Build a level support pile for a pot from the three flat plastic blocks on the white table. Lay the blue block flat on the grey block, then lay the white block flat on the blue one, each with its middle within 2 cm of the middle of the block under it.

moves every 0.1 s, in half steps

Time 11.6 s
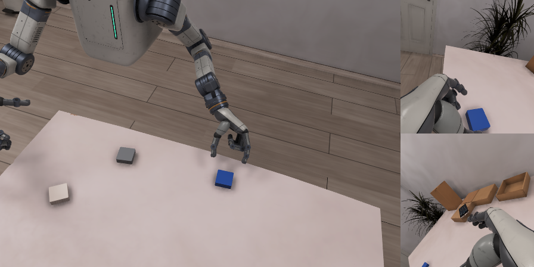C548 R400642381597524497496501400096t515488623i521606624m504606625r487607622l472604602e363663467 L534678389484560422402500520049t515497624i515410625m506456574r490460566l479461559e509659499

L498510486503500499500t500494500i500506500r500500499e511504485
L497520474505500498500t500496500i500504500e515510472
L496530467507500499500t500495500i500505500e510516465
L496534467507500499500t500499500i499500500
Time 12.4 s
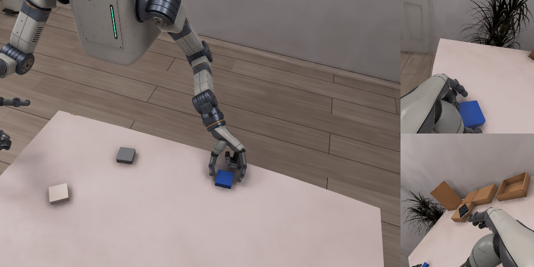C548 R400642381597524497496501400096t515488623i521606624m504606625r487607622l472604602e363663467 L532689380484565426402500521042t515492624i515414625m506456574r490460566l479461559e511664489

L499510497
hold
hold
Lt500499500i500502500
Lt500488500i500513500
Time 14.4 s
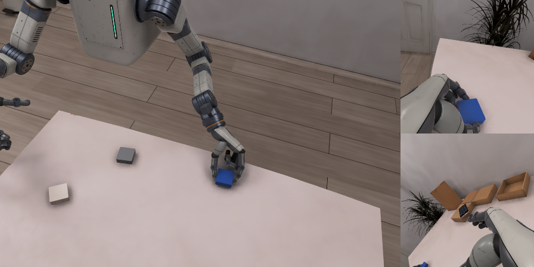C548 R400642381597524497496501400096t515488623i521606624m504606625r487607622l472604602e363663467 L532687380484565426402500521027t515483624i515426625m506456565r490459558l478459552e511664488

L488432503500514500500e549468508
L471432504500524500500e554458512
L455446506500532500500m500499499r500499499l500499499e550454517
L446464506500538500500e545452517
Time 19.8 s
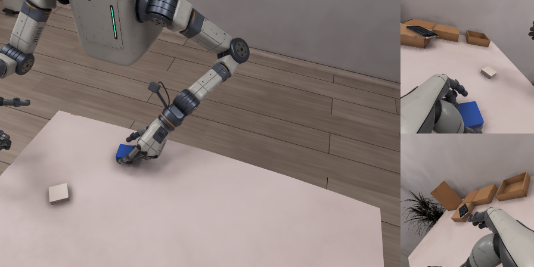C548 R400642381597524497496501400096t515488623i521606624m504606625r487607622l472604602e363663466 L460682395425565508510500599047t514496625i515411626m506456572r490460563l478461557e538647470

L476442476501488503500r500500502
L460448459500480504500r500500502
L446462446500474504500
L439480438499470506500t500499500r500500501
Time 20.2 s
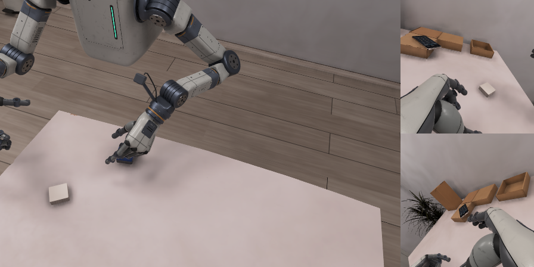C548 R400642381597524497496501400096t515488623i521606624m504606625r487607622l472604602e363663466 L452671386423564498497500600050t515498625i515410626m506457574r490460565l479461559e529658464

L436492434499468506500
L435504436499468506500
L437512437499470506500
L447520448500476504500
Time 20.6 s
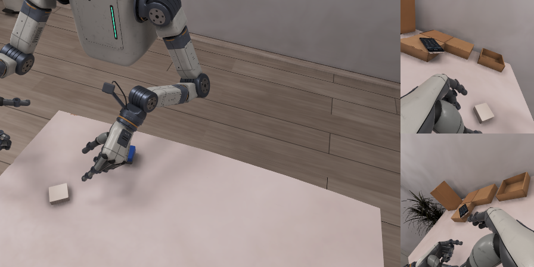C548 R400642381597524497496501400096t515488623i521606624m504606625r487607622l472604602e363663466 L437671371422560480475500597049t515497625i515409626m506457574r490460566l479461559e505672455

L461528462499482502500
L477534478500488500500
L491532491500494500500
L499518497
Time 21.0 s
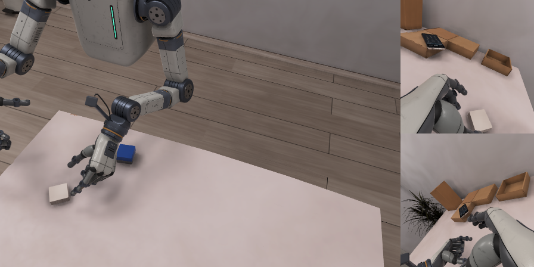C548 R400642381597524497496501400096t515488623i521606624m504606625r487607622l472604602e363663466 L431677365424559473466499594049t515497625i515409626m506457574r490460566l479461559e495675455

hold
L500502500
hold
L496504500t500497500i500503500
L484510497501500498500e499498488
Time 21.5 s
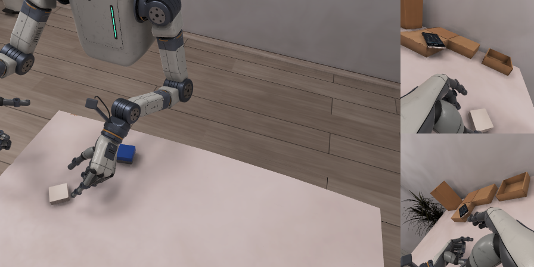C548 R400642381597524497496501400096t515488623i521606624m504606625r487607622l472604602e363663466 L431678365424559472466500594048t515496625i515410626m506457574r490460566l479461559e494675455

L470518493503500495500e497498479
L465526490502500492500t500501500i500498500e486500478
L465532490502500492500t500497500i500503500r500500499e483500479
L470532493t500501500i500498500r500500501e491498481
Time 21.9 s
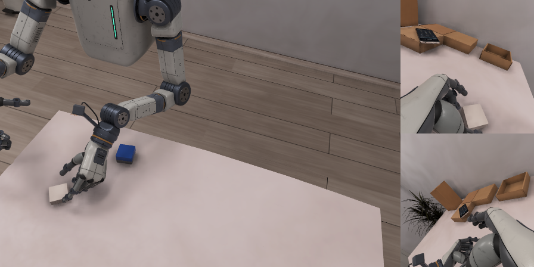C548 R400642381597523497496501400096t515488623i521606624m504606625r487607622l472604602e363664466 L424684363427563473466500594046t515495625i515411626m506457574r490460566l479461559e492675450

L481530493502500496500t500497500i500503500r500500499e497498488
L488526497t500501500i500499500r500500501e499498493
L492516498t500499500i500501500e502498496
L498508499t500494500i500505500m500500499r500500499l500499499
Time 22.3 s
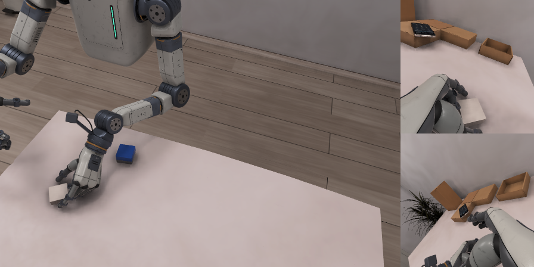C548 R400642381597524497496501400096t515488623i521606624m504606625r487607622l472604602e363663466 L421689362428564474466500594044t515493625i515413626m506457574r490460566l479461559e492674448

Lt501489500i501510500m500500497r500500497l501500497
Lt500501500i500498500m500500499r500500499l501500499
Lt500504500i500497500m500500502r500500501l500500502
Ll500500502
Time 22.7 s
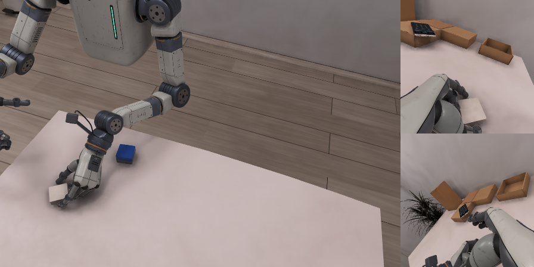C548 R400642381597524497496501400096t515488623i521606624m504606625r487607622l472604602e363663467 L421689362428564474466500594040t515490625i515415626m506457573r490460565l479461558e492674448

Lt500493499i500508499
Lt500490499
Lt500489500i500510500
Lt501500500i500501500
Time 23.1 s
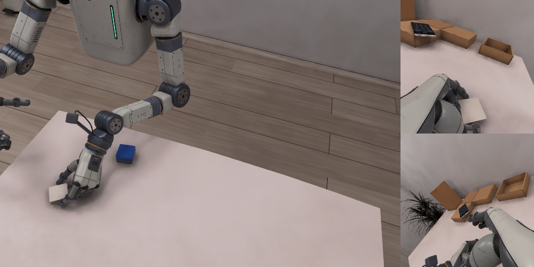C548 R400642381597524497496501400096t515488623i521606624m504606625r487607622l472604602e363663467 L421689362428564474466500594029t515483624i515422625m506457575r490460566l479461559e492674448

Lt500497500i500505500m500500498r500500499
Lt501493499i501509499m500500497r500500497l500500498
Lt500488498i501512498l501500497
Lm500500497r500500497
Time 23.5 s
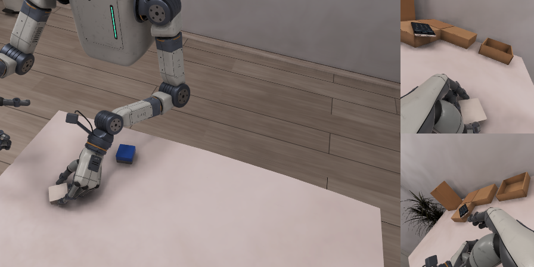C548 R400642381597524497496501400096t515488623i521606624m504606625r487607622l472604602e363663466 L421689362428564474466500594027t515483624i515425625m506457572r490460563l479461558e492674448

Lt501488498i501512498m500500497r500500497l501499497
Lm500500497
Lm500500497r500500497l500500498
L500496500m500500497r500499497l500500498
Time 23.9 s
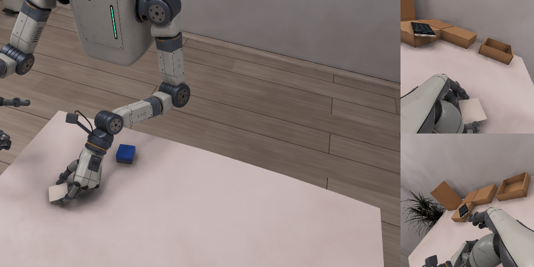C548 R400642381597524497496501400096t515488623i521606624m504606625r487607622l472604602e363663466 L421689362428564474466500594026t515482624i515425625m506457569r490460560l479460555e492674448

L500482500
L502462501500502500500m500500497r500499497l500499498
L505440503500506500500
L515428509500510500500
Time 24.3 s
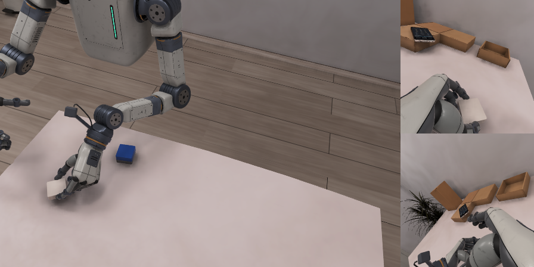C548 R400642381597523497496501400096t515488623i521606624m504606625r487607622l472604602e363663466 L422682363427564475467500595026t515482624i515425625m506457565r490459557l479460552e493673446

L535428525500516500500m500499498r500499499l500499499
L553440543500522500500e585476494
L566460553500524500500e607466513
L572480558500526500500m500499499r499499499l500499499
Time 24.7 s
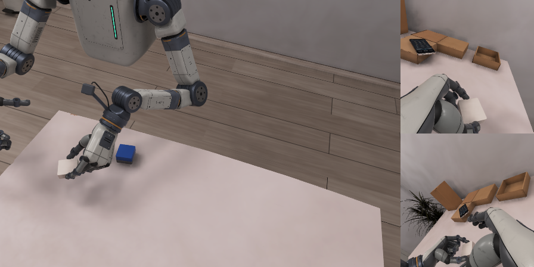C548 R400642381597523497496501400096t515488623i521606624m504606625r487607622l472604602e363663466 L432669371425564485481500598027t515482624i515425625m506456563r490458556l478459551e509669445

L577492563500528500500
L577500563500526500500
L574504559500524500500
L568508557500522500500
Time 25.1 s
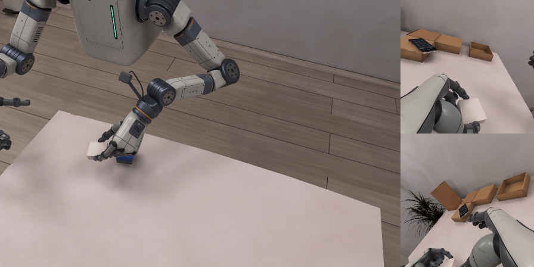C548 R400642381597523497496501400096t515488623i521606624m504606625r487607622l472604602e363663467 L448669385424565499499500600027t515482624i515425625m506455563r490457556l478458551e533654456

L562516551500520500500
L549524541499514502500
L536534526
L524538516500502500500
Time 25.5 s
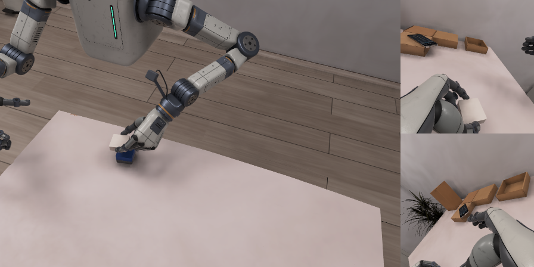C548 R400642381597523497496501400096t515488623i521606624m504606625r487607622l472604602e363663467 L459672394423564506509501600027t515482624i515425625m506455563r490457556l478458551e543638466

L512534508
L503526504
L500514500
hold
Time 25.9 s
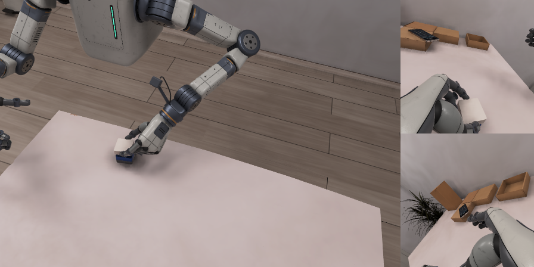C548 R400642381597524497496501400096t515488623i521606624m504606625r487607622l472604602e363663467 L461679395424564507510501600027t515482624i515425625m506455563r490457556l478458551e544637466

hold
hold
L500502500
L500506500503500499500
L500510500
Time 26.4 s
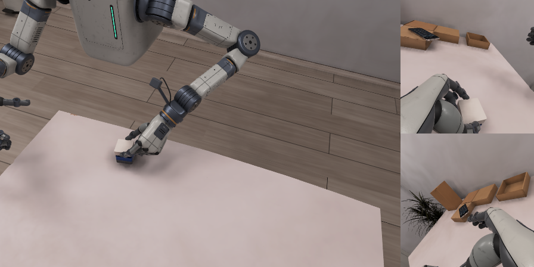C548 R400642381597524497496501400096t515488623i521606624m504606625r487607622l472604602e363663467 L461680395424564508510500600027t515482624i515425625m506455563r490457556l478458551e544637466

L500512500
L500510500
L500510500
L500512500
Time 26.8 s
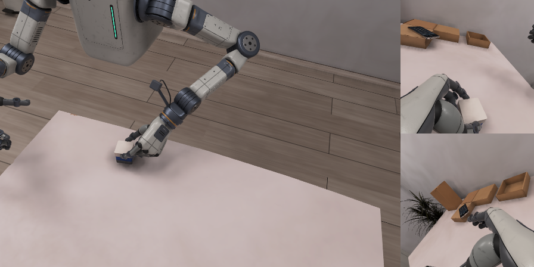C548 R400642381597524497496501400096t515488623i521606624m504606625r487607622l472604602e363663467 L461681395424564507510500600027t516482624i515425625m506455563r490457556l478458551e544638466

L500500500
hold
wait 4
Lt500492499i501508499
Lt500498500i500502500
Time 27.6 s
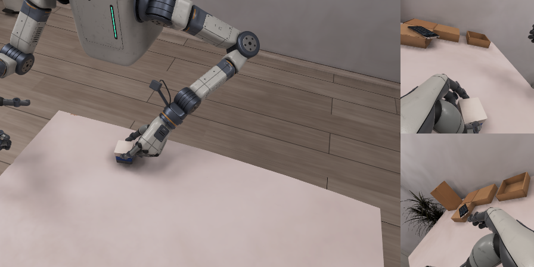C548 R400642381597524497496501400096t515488623i521606624m504606625r487607622l472604602e363663467 L461681395424564508510499600028t516482624i515425625m506455563r490457556l478458551e544638466

Lt500501500i500499500
Lt500503500i500497500
hold
hold
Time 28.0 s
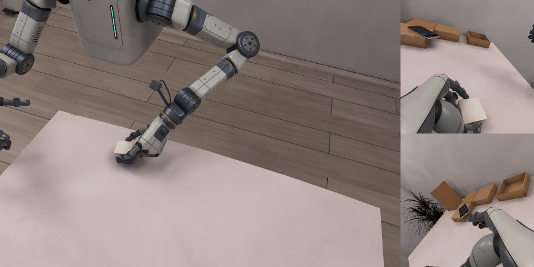C548 R400642381597524497496501400096t515488623i521606624m504606625r487607622l472604602e363663467 L461681395424564508510499600031t516485624i515422625m506455563r490457556l478458551e544638466

L500496500t500506500i500494500m500501503r500501502l500501501
L504484500t500516500i500483500m500501506r500502506l501503503
L512468499r500501505l500502504
L523452498t499511500m500500506r500501503l501502506e513468510
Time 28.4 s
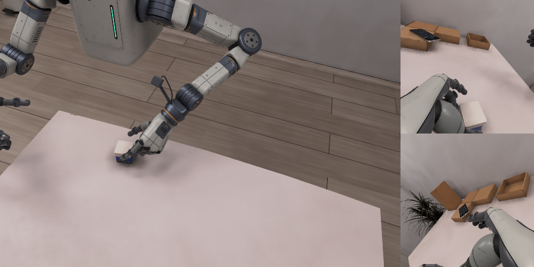C548 R400642381597524497496501400096t515488623i521606624m504606625r487607622l472604602e363663467 L463676395424564508509499600053t516499624i515406626m506456568r490459561l478460554e545636466

L532438497500502504500m500500506r500500502e504484529
L544430496501502507500r500500502l501500504e488516545
L548430496500500509500r500500502e476538546
L546438497500500509500m500500501r500500502e481530531
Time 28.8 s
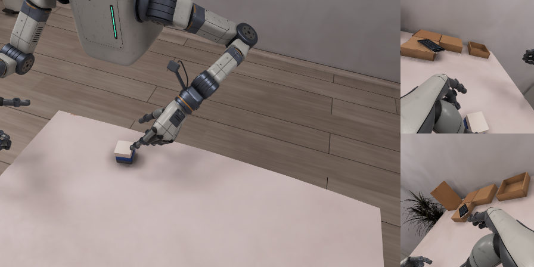C548 R400642381597523497496501400096t515488623i521606624m504606625r487607622l472604602e363663467 L472662394421561508510500600056t515501624i515405626m506456573r490459563l479461558e543637474

L539448496500502509500r500500502l500500501e491514515
L531462495499502506500r500500502e497502505
L524472496r500500502
L512486499
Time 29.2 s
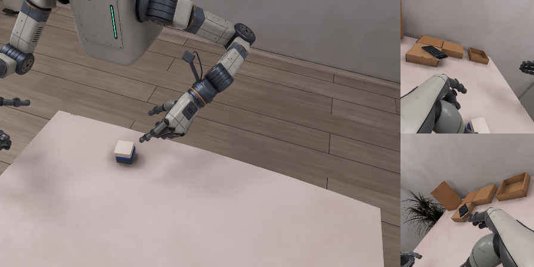C548 R400642381597524497496501400096t515488623i521606624m504606625r487607622l472604602e363663467 L478654394419558508511501599056t515501624i515405626m506456574r490459565l478461559e542639476

hold
hold
hold
hold
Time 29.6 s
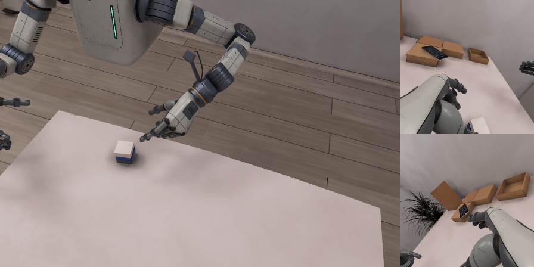C548 R400642381597524497496501400096t515488623i521606624m504606625r487607622l472604602e363663467 L478654394419558508511500599056t515501624i515405626m506456574r490459566l478461559e542639476

hold
hold
hold
hold
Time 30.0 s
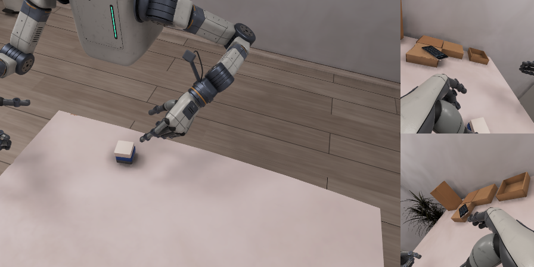C548 R400642381597524497496501400096t515488623i521606624m504606625r487607622l472604602e363663467 L478654394419558508511500599056t515501624i515405626m506456574r490459566l478461559e542639476

done
